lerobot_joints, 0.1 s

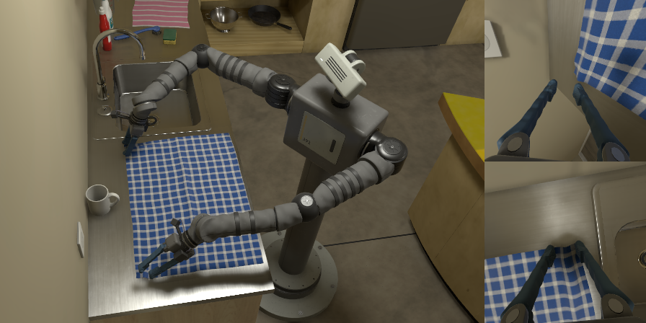R joints 94 86 -101 93 -130 83 25, 492 -647 27, 25 -23 -94, -61 -79 3, 44. L joints 80 -12 -87 31 -133 39 -82, 834 -151 62, 73 -36 -59, -43 44 -79, 36. Camera 1343 523 1567, -55 -38 -75, -64 76 8
{"right_j1.pos": 94.2, "right_j2.pos": 85.7, "right_j3.pos": -101.5, "right_j4.pos": 93.3, "right_j5.pos": -129.9, "right_j6.pos": 83.4, "right_j7.pos": 24.9, "right_grip.pos": 35, "left_j1.pos": 80.2, "left_j2.pos": -11.5, "left_j3.pos": -87.0, "left_j4.pos": 30.6, "left_j5.pos": -133.3, "left_j6.pos": 39.3, "left_j7.pos": -82.2, "left_grip.pos": 29}

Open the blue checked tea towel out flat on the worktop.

{"right_j1.pos": 94.4, "right_j2.pos": 85.7, "right_j3.pos": -101.3, "right_j4.pos": 93.2, "right_j5.pos": -130.0, "right_j6.pos": 83.8, "right_j7.pos": 24.5, "right_grip.pos": 35, "left_j1.pos": 80.6, "left_j2.pos": -11.8, "left_j3.pos": -86.8, "left_j4.pos": 30.0, "left_j5.pos": -132.8, "left_j6.pos": 39.5, "left_j7.pos": -82.9, "left_grip.pos": 29}
